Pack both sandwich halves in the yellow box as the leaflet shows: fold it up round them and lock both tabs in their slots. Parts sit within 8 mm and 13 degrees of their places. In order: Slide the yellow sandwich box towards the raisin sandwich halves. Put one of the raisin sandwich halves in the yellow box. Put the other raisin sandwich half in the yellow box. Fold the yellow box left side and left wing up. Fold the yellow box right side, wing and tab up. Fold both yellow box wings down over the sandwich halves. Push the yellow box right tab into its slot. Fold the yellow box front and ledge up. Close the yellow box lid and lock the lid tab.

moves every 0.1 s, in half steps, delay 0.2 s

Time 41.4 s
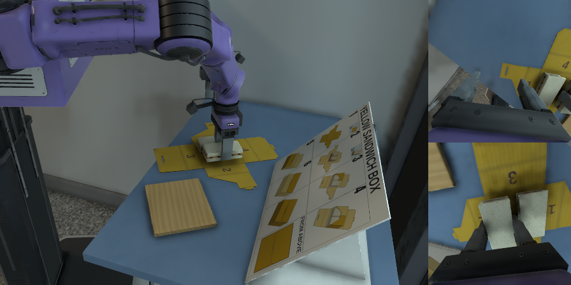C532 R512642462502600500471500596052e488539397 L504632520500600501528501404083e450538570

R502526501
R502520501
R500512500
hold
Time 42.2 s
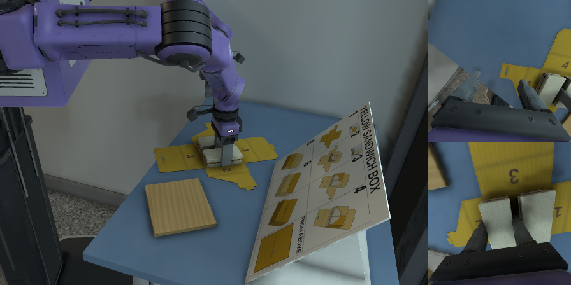C532 R512647463502600500471500596052e488543399 L504632520500600501528501404083e450538570

R500500500
R500498500502500501500
R500490500512500504500
R498482499523500507500
R498474499533500510500e502510420
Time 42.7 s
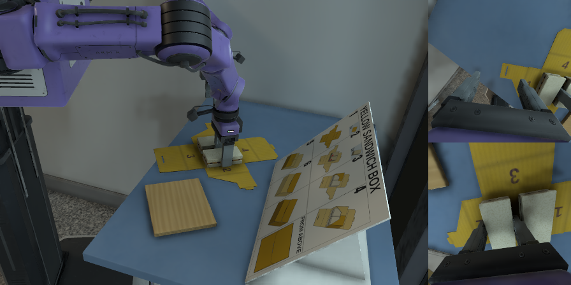C532 R512647463501600501471500596056e488543399 L504632520500600501528501404083e450538570

R498470499537500512500
R497476505529500510500
R496486512
R495494520
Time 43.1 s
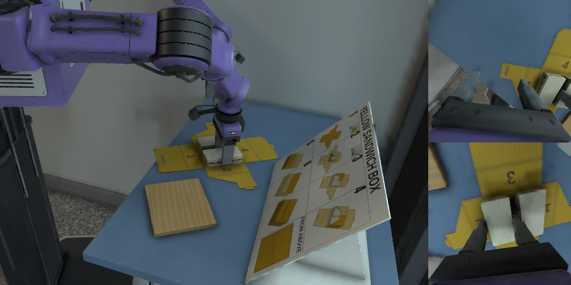C532 R512644462497599514472486595056e488543390 L504632520500600501528501404083e450538570

R495498520
R496498516
R498496508498500499500
R500480500491500496500
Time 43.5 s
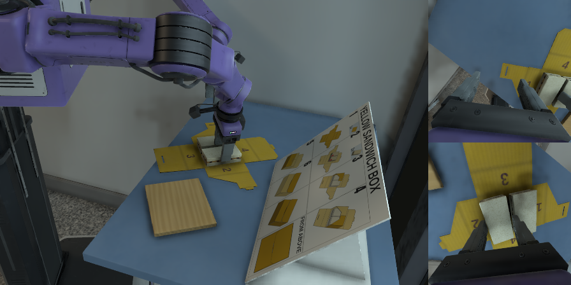C532 R511642465495598521472478594056e488544387 L504632520500600501528501404083e450538570

R500466496483500494500
R500466496483500494500
R499476497
hold
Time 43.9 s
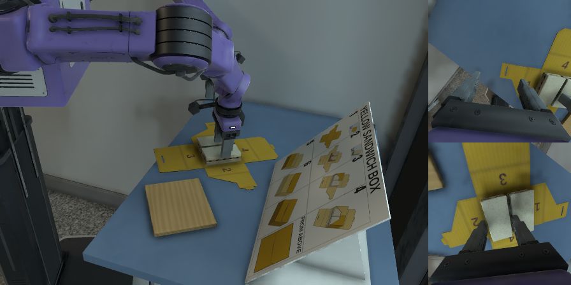C532 R511640465497599516472483594056e488542389 L504632520500600501528501404083e450538570

hold
R501500498
hold
R497500501500500500528 L499502502500500500460
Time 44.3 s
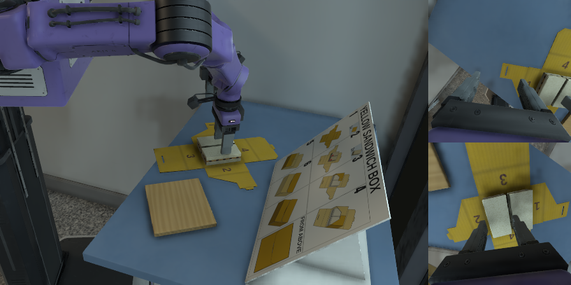C532 R511637465498599513472487595056e488539391 L504632520500600501528501404083e450538570

R486500502500500496500 L497512505500500500460
R470502503500500487500e497478505 L496528512500500500460
R445502504497502474500e492450521 L494550517500498500460
R424502504496502464500e487432540 L492566521500498500468
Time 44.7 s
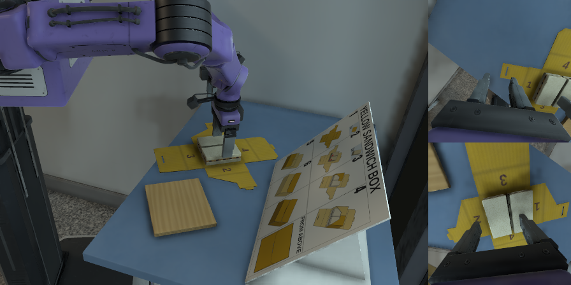C532 R511638465498599513472487595084e488538391 L504632520500600501528501404043e450538570

R405502506496502458500e480422566 L492568516
R402508504497502456500e476434584 L495558511
R416520503499502462500 L497538505
R438536503499502470500
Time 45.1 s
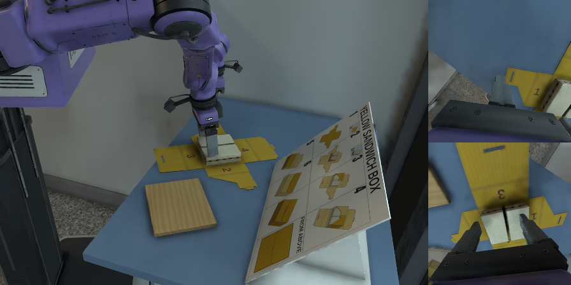C532 R500638466517598511471495595084e487530396 L503641523500600501529501404000e451542571

R467548504500502482500
R489556504
R500550504
R504538502
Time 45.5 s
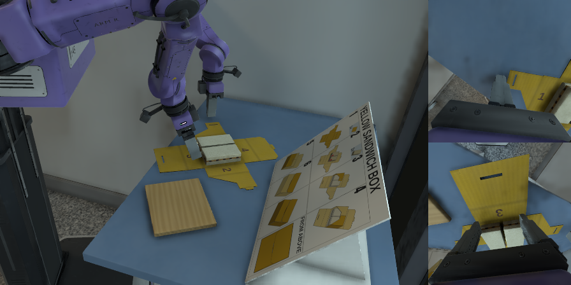C532 R490643466532594510471500596084e484526407 L503645523500600501529501404000e451544570

R502522501
hold
R500512500500500500500
hold
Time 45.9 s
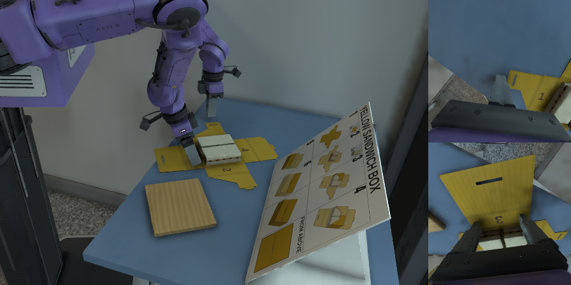C532 R491648467533594510471500596084e485531410 L503645523500600501529501404000e451544570

hold
hold
L501512498
L502524496
L502532496
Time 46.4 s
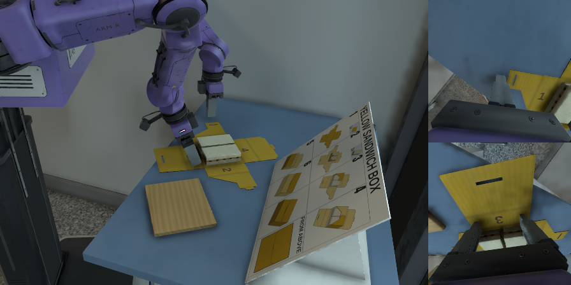C532 R491648467533594510471500596084e485531410 L503645523500600501529501404000e451544570

L502530496
L505520489
L506510483
L507504481
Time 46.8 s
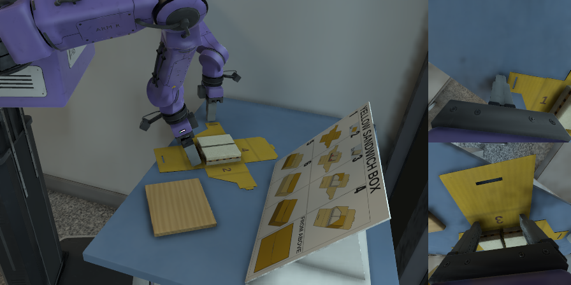C532 R491648467533594510471500596084e485531410 L503649522500600501529501404000e453546569

hold
L504500491
L504496496
L504492497
